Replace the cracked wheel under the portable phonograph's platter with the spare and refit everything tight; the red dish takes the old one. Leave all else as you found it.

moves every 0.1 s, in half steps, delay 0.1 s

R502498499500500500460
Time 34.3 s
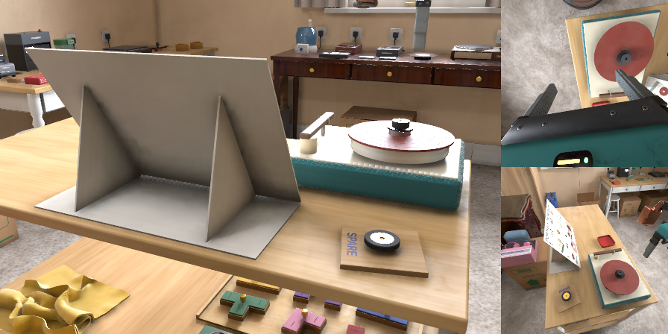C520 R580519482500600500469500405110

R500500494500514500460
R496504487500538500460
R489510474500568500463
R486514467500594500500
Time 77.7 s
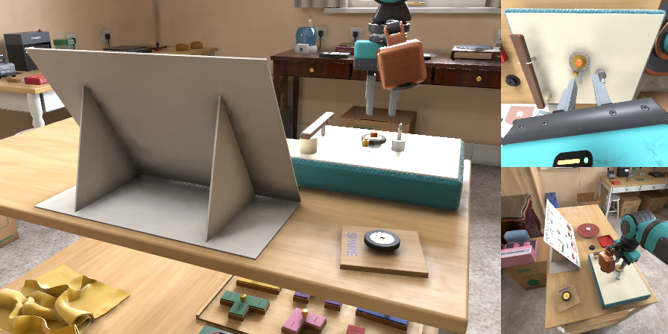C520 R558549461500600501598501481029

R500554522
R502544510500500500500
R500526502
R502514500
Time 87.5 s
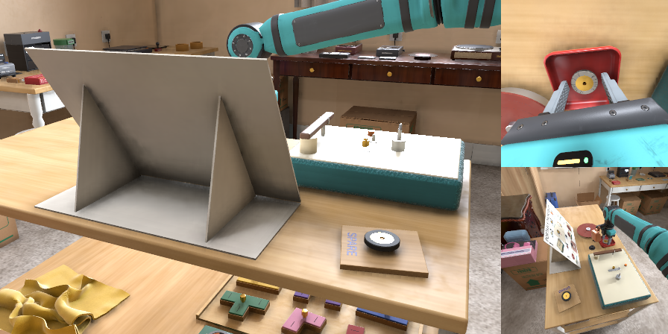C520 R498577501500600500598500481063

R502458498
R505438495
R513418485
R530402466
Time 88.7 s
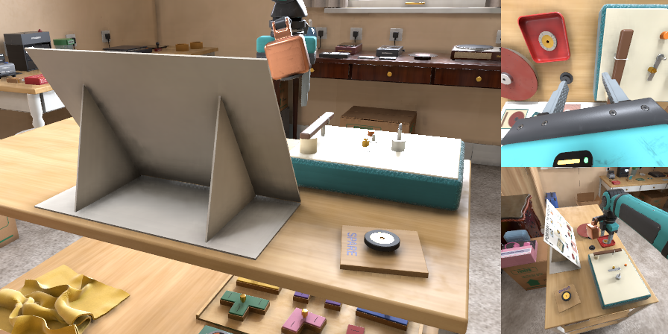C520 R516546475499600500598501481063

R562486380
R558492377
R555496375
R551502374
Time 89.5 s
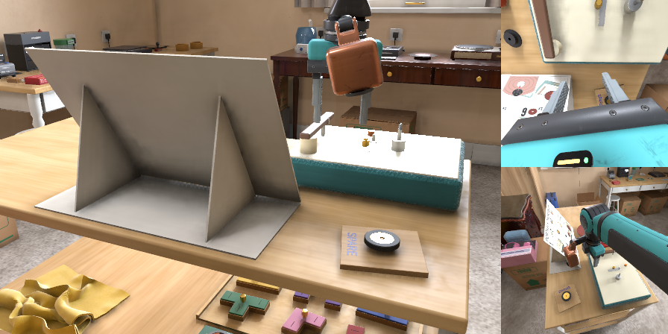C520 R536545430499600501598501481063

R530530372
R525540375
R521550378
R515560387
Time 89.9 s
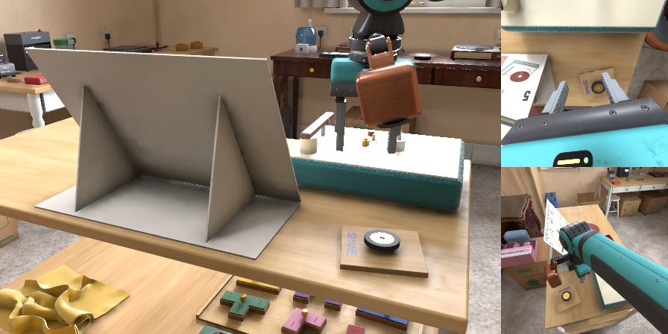C520 R540550410500600501598501481063

R511570400
R508570429
R506562458
R503540483
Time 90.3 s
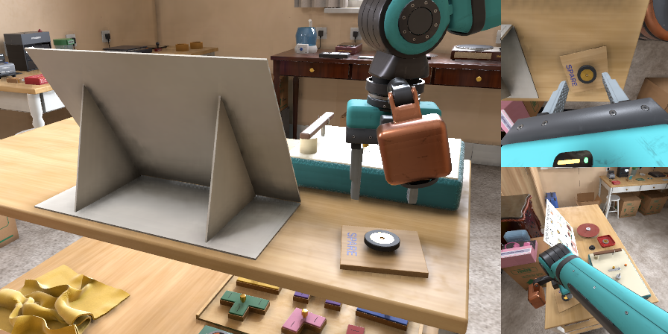C520 R543563391500600501598500481063

hold
hold
hold
hold
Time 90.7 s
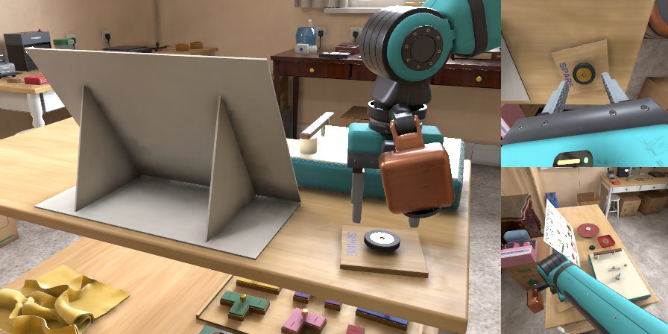C520 R543567390500600500598500481063

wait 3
R502498502
hold
hold
R501506504
R501516504
R501528504
R500530502
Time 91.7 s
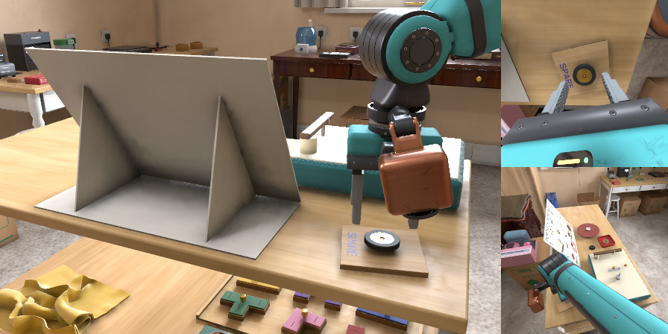C520 R542569390500600500598500481063

R502528502
R502522502
R502516502
hold
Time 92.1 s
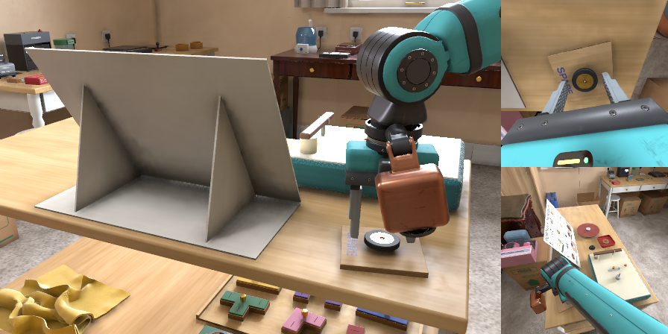C520 R542574390500600500598500481063

R502502502
hold
R502498502500500500460
R502498500500500500460
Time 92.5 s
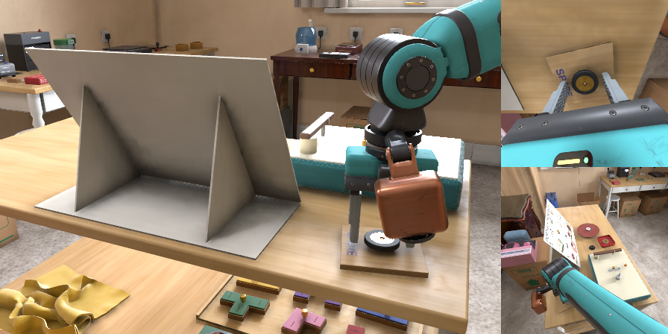C520 R542575390500600500598500481063

R502498500500500500460
R502496500500500500490
R502496502500500500490
R502498502500500500490
R502498502
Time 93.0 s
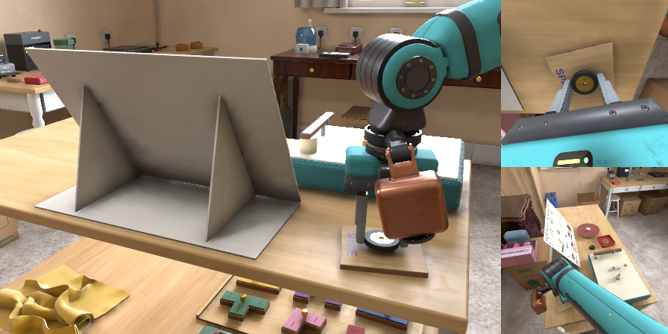C520 R542575390500600500598500481047

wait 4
R502484502
R503468504
R506446519
R510430539
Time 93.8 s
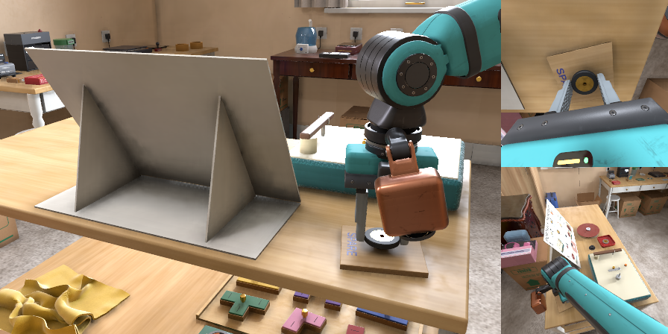C520 R542574390500600500598500481047

R515422568
R519420590
R523428608
R524434616
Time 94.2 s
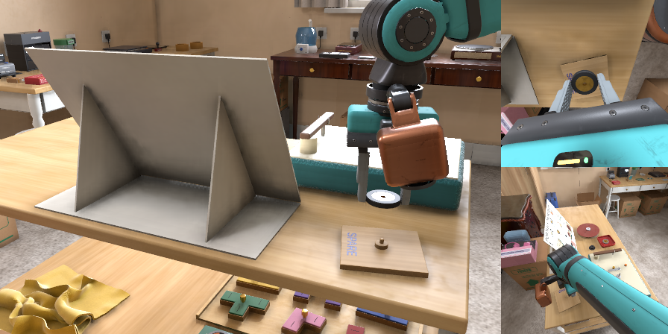C520 R544562400500600500598500481047

R525442619
R525448621
R528454625
R528460627
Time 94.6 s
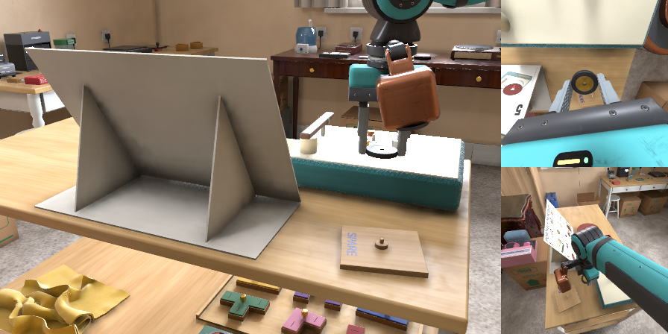C520 R548551420500600499598500481047

R529468629
R527476629
R527490629
R526506627
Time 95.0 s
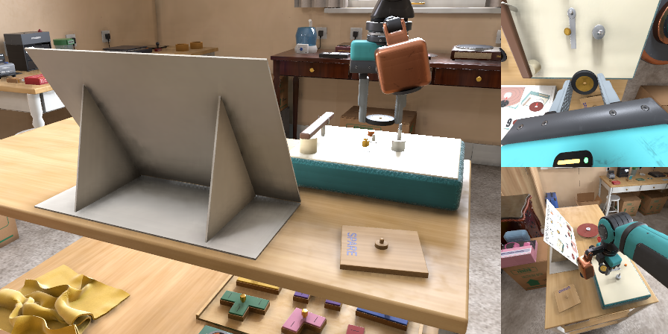C520 R553545442500600499598500481047

R524534616
R520558596
R514568562
R508560533
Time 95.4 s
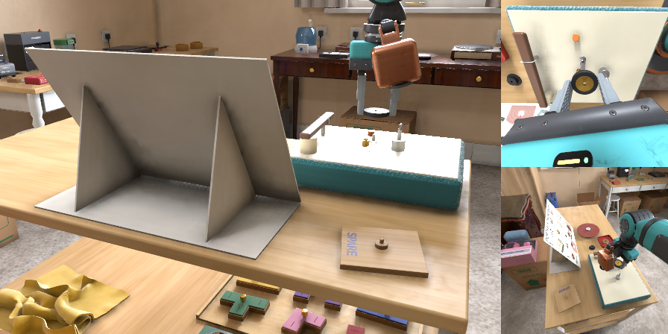C520 R557549462500600499598500481047

R504538511
hold
hold
hold
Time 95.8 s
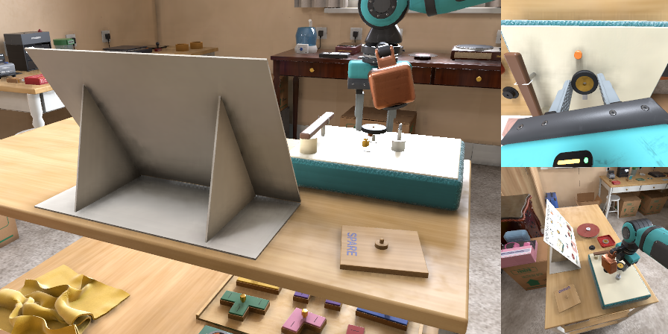C520 R557558467500600500598500481047

hold
hold
R502498498
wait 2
R502502498
R504506497
R504512497
R502514500
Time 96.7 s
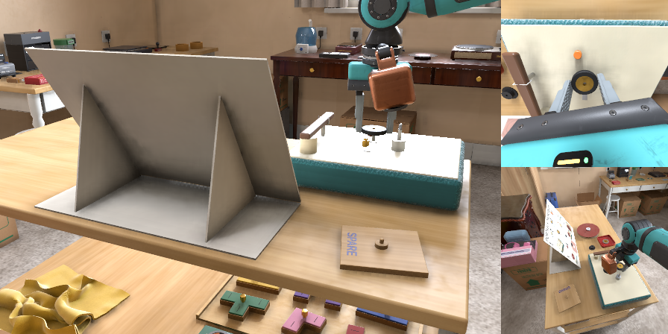C520 R557559466500600500598500481047

R502516500
R500518498
R502512498
R502508500
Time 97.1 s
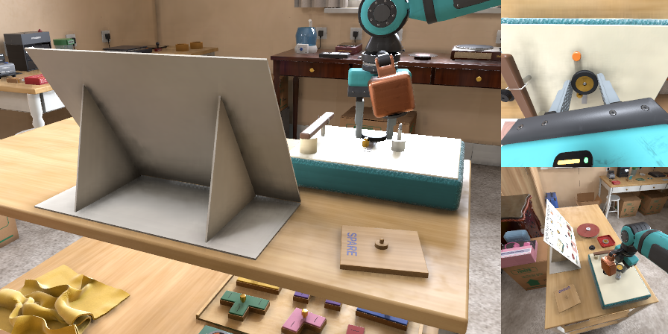C520 R558562466500600500598500481047

hold
hold
hold
R502500498500500500517
hold
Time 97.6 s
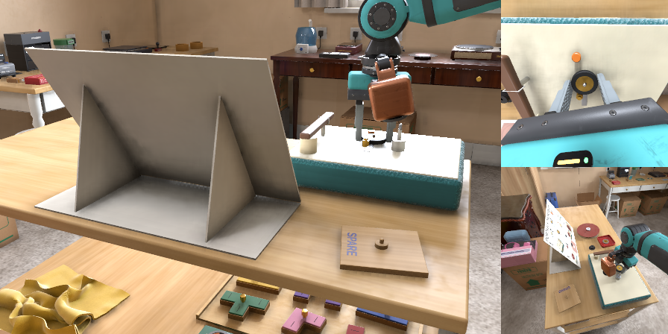C520 R558563466500600500598500481047

hold
hold
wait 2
R502482500
R503468504
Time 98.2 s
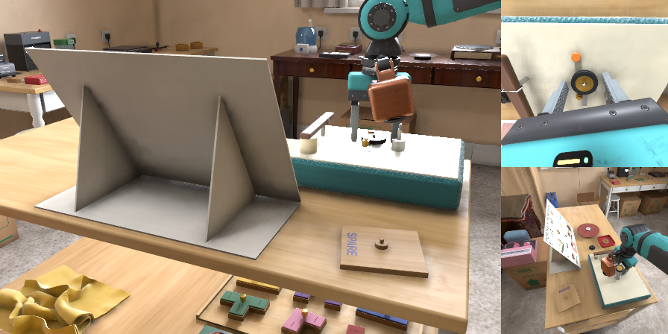C520 R558563466500600500598500481064

R505452526
R507450548
R510464561
R509484559
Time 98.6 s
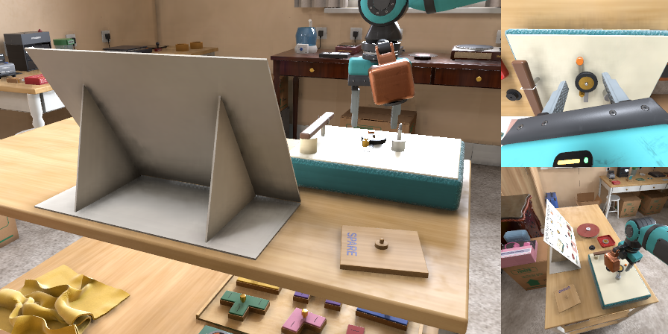C520 R558556471500600500598500481064

R508498539
hold
R503498504
hold
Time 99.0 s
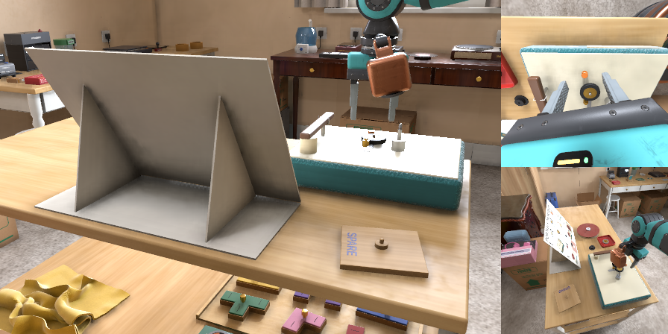C520 R559555477500600500598500481064

hold
R502508500500500500466
R502518500
R502528500
R502532498
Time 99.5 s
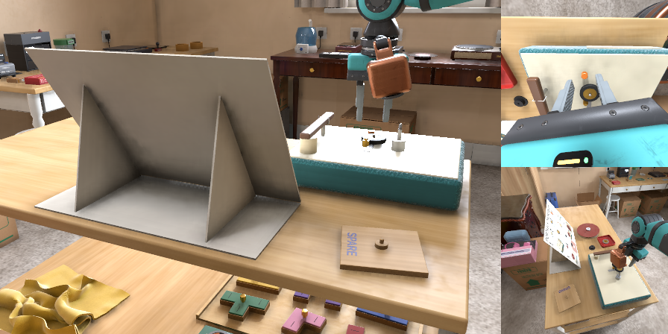C520 R559556478500600500598500481030

R502528498
R502524498
R502514500
R502508500
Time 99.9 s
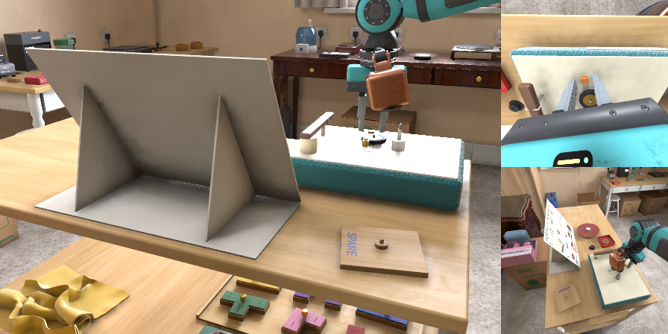C520 R559562477500600500598500481030

R502502500
hold
R502498500500500500470
hold
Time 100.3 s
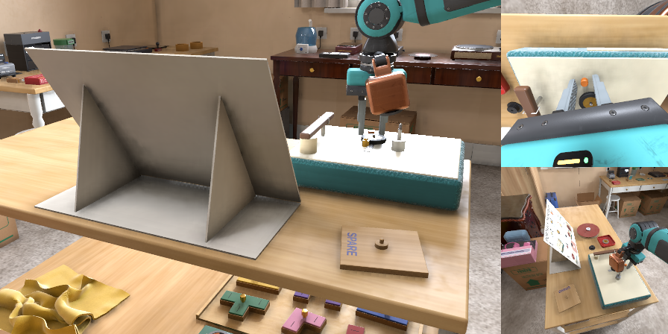C520 R559563478500600500598500481030

hold
R500498498
hold
hold
hold
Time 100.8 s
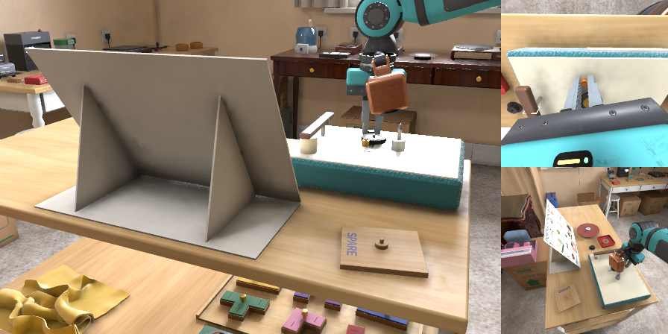C520 R559563478500600500598500481013

R502486500
R502474498
R502460487
R499456474
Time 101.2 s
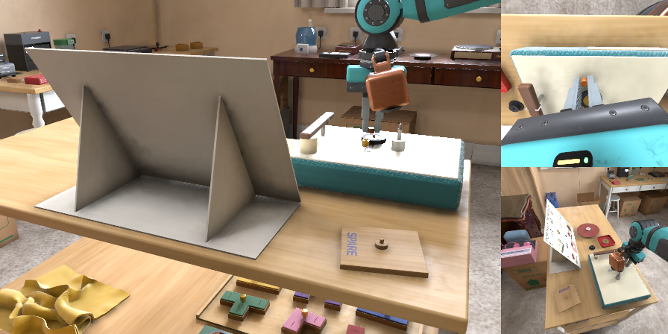C520 R559561477500600500598500481013

R495466454
R493484442
R493502444
R496512460
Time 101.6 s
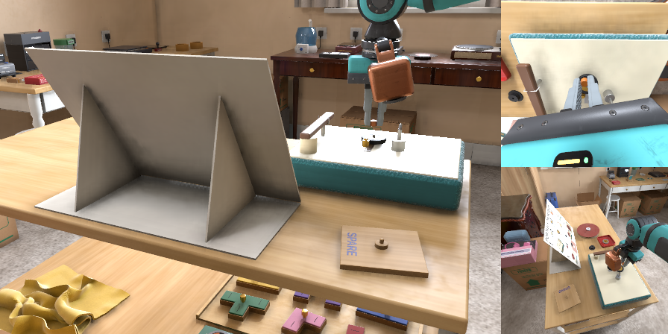C520 R558556470500600500598500481013

R498510478
hold
hold
hold
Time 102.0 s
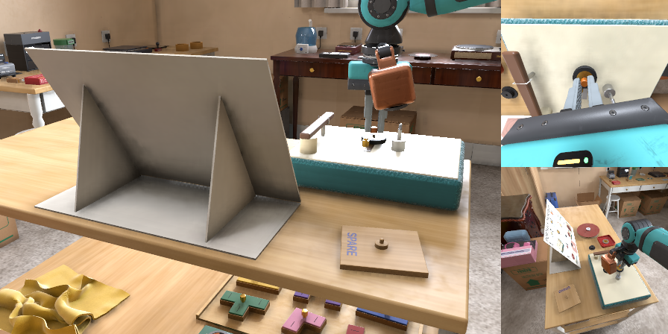C520 R557558466500600500598500481013

R504502499
R504506499
R502512500
R502514500
R502516500
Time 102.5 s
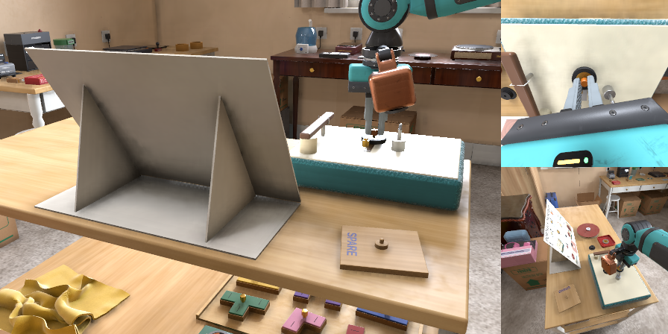C520 R558559466500600500598500481013

R502514500
R502514500
hold
R502508500
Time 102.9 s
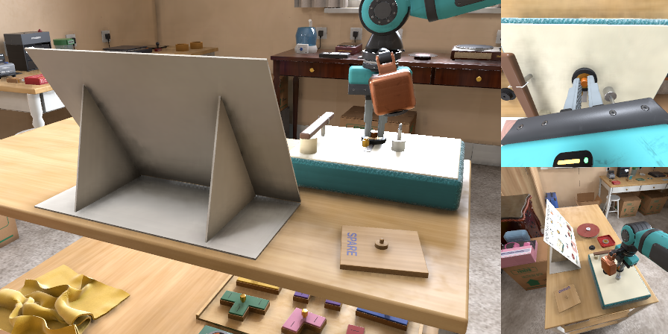C520 R558560466500600500598500481013

R502502500
hold
hold
R502498500
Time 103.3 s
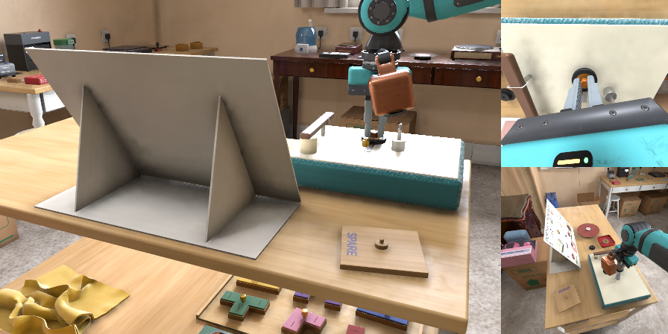C520 R558560466500600500598500481013

R502496500
R502494500
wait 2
R502496500502500500517
hold
R502498498
